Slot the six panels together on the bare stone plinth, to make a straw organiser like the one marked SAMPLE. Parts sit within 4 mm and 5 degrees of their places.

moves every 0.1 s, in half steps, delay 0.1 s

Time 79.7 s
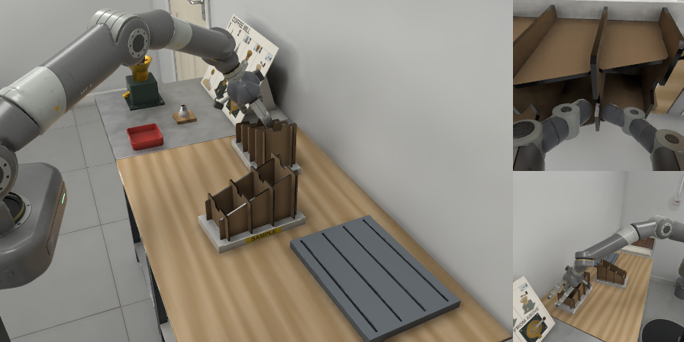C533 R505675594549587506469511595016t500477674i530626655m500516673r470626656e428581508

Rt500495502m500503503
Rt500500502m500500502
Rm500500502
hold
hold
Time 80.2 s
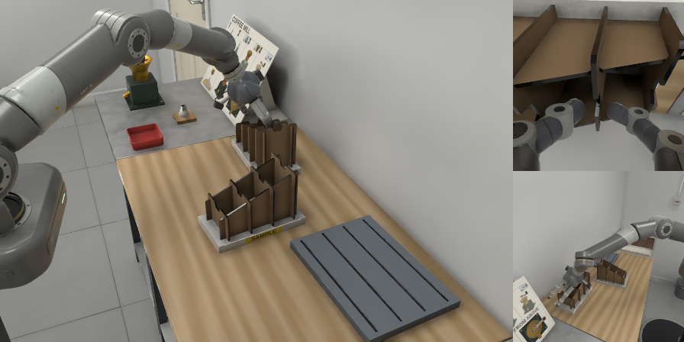C533 R505675594549587506469511595025t500473676i530626655m500521678r470626656e428581508

hold
R501478498
R499454497
R493436495513496505500
R485432490527492508500
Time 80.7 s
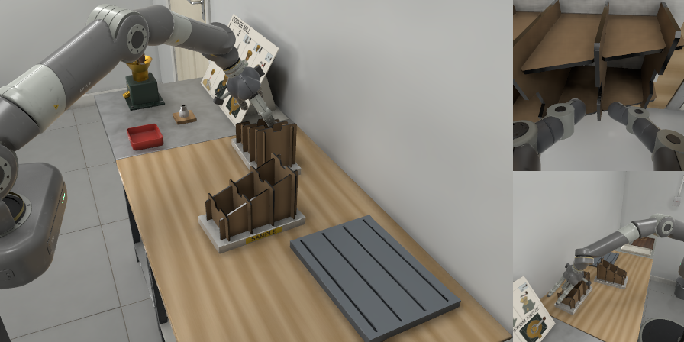C533 R505668594549587508469509594025t500473676i530626655m500521678r470626656e428572504

R477426483534490511500e517382419
R465426479538490512500e517390408
R456422481523494508500e497412428
R449418481500500504500
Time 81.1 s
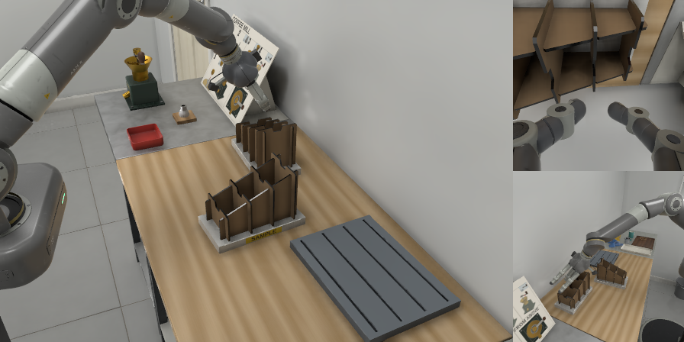C533 R499652591542585533463483591025t500473676i530626655m500521678r470626656e429549487

R451430488480506497500
R460450494465510491500
R473470498463510491500
R481490499470508493500
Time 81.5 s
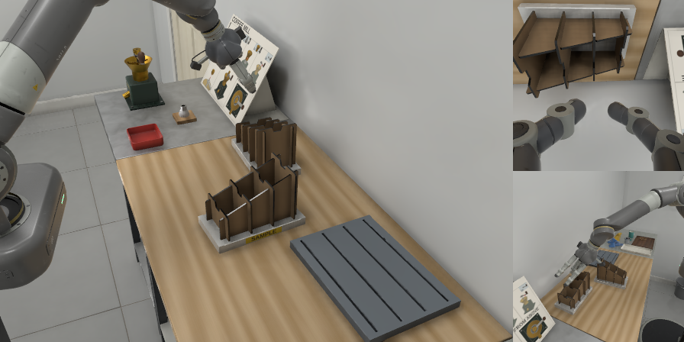C533 R489638588546587517466500594024t500473676i530626655m500521678r470626656e420546492

R491498497482506496500
R496500499492502497500
hold
hold
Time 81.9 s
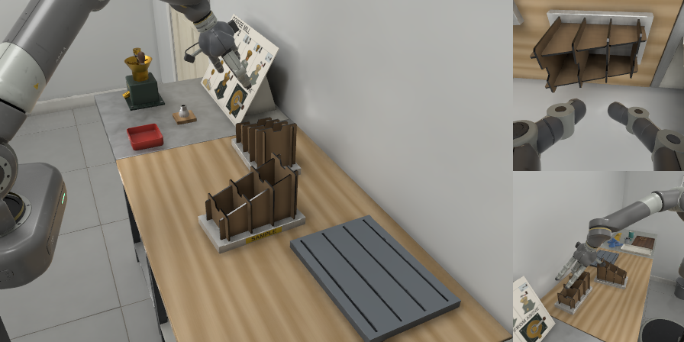C533 R488637588549587506469511594024t500473676i530626655m500521678r470626656e418549496

hold
hold
hold
hold
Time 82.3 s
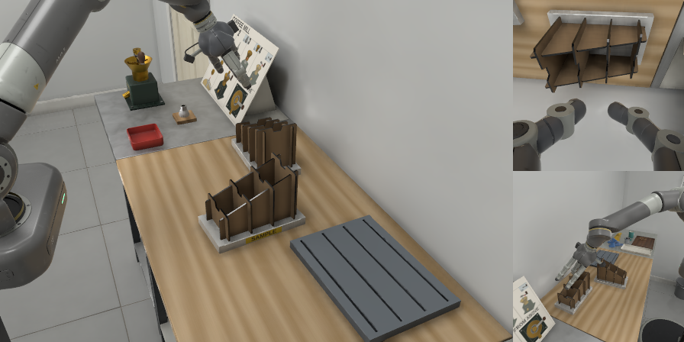C533 R488637588549587506469511594024t500473676i530626655m500521678r470626656e418549496

hold
hold
hold
hold
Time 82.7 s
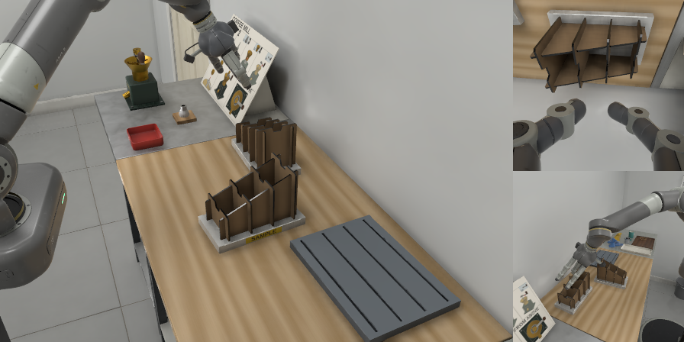C533 R488637588549587506469511594024t500473676i530626655m500521678r470626656e418549496

done
